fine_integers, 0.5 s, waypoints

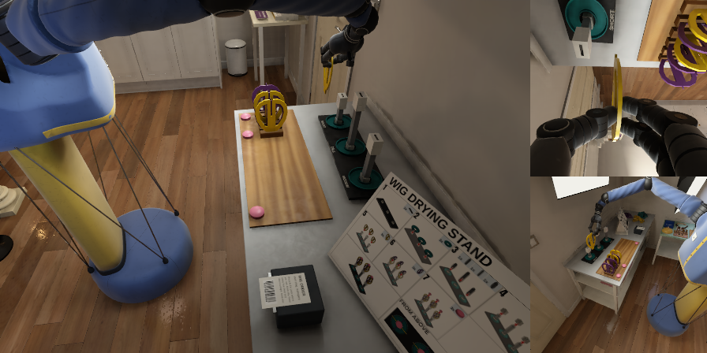R 965 -234 1124, 13 70 -70, -97 25 7, 0, tips 0 -11 176, 15 10 178, -15 10 178. Base. Camera 335 -1175 1556, 26 69 -68, 93 -37 -2
96473,-23370,112401,-14830,19682,6973,0,0,-1116,17594,1517,1004,17777,-1517,972,17797,0,0,0

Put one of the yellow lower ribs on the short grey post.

101945,-25304,111801,-14851,19552,6947,0,0,1397,16201,1517,-1044,16818,-1517,-1083,16738,-62,-26,-3
